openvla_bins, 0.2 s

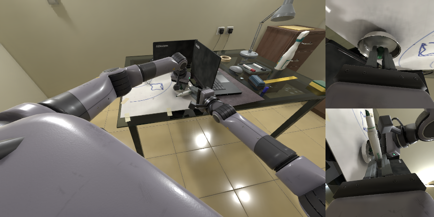R 148 -90 579, -35 -53 77, -6 -81 -59, 16. L 118 -132 704, 22 37 90, -89 -31 35, 19. Camera 1184, 0 -73 -69

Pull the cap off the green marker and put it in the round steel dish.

128 128 128 128 128 128 0 128 133 133 128 128 128 0
